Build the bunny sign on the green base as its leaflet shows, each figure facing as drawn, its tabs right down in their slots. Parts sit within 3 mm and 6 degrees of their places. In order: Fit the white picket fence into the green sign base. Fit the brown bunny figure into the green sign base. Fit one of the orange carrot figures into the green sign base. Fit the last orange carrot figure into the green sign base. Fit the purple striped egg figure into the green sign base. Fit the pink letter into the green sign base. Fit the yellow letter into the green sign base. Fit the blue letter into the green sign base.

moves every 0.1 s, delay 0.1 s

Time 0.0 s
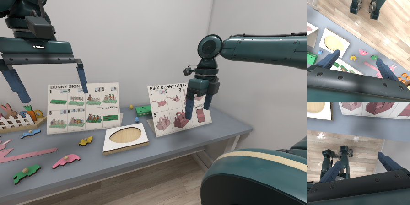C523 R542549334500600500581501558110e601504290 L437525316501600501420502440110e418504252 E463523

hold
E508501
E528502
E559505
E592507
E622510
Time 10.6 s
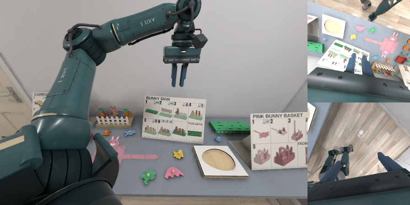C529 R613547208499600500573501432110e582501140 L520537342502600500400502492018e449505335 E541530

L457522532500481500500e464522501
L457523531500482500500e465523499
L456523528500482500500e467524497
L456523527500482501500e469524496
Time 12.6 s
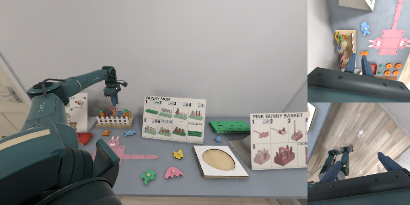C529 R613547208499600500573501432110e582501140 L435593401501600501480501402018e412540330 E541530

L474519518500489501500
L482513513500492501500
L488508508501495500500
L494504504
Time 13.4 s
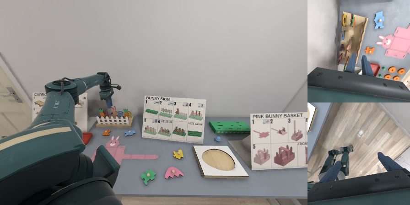C529 R613547208499600500573501432110e582501140 L422602410500600502498502400018e418540335 E541530

L499510499
L498520499
L497530499
L496534500
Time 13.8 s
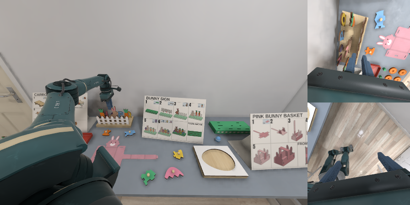C529 R613547208499600500573501432110e582501140 L421606410500600502498502400018e418541335 E541530

L495536499
L495534498500499500500
L497527499
L499519500500500500500
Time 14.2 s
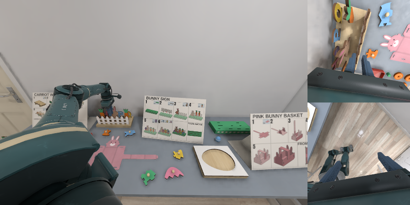C529 R613547208499600500573501432110e582501140 L420620409500600501499501400018e421546336 E541530

L500512500
L500509500
hold
hold
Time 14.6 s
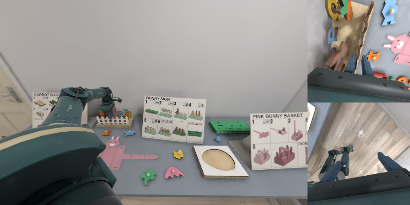C529 R613547208499600500573501432110e582501140 L419627409500600501499501400018e423548337 E541530

hold
L500500500500500500482
hold
L500500500
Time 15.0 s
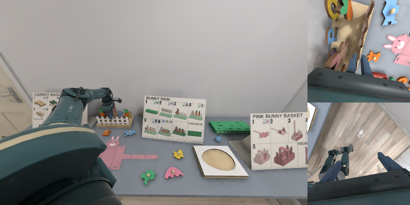C529 R613547208499600500573501432110e582501140 L419627409500600501499501400009e423549337 E541530

hold
hold
hold
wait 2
L499492499
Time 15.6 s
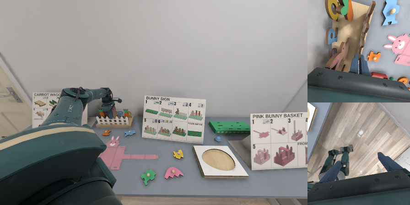C529 R613547208499600500573501432110e582501140 L419627409500600502498502400005e423549337 E541530

L500483499
L503473498500498500500
L507465498500496500500
L511456498500494500500
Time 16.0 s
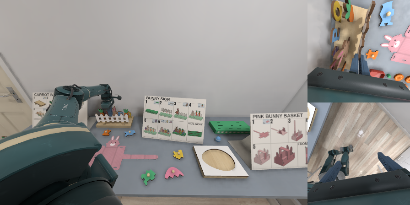C529 R613547208499600500573501432110e582501140 L420619409500600502500502400005e420546336 E541530

L515449499499492500500
L517446499499490500500
L519445498500490500500
L520446497500490500500
